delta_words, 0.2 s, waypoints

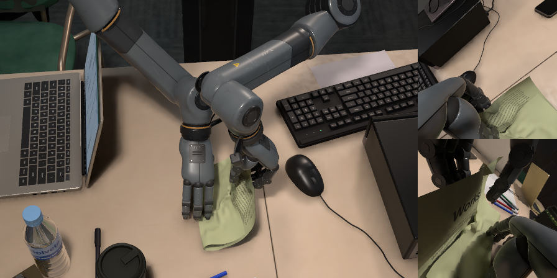R -17 1188 729, -7 100 -2, 4 -2 -100, 96, tips 17 -9 122, 29 106 123, 6 107 125, -18 107 121. L 73 1109 708, -40 92 -4, -91 -40 -9, 24, tips 17 -27 124, 25 -67 125, 6 -67 125, -14 -67 121. Camera 1202, 0 81 59, 100 0 0

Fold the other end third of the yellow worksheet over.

R left 1 down 4 tipaway 0t500502500i500500501m500499500r500500500 L left 2 near 1 tipaway 0 close 1t500500500i500500500m500499500r500499500
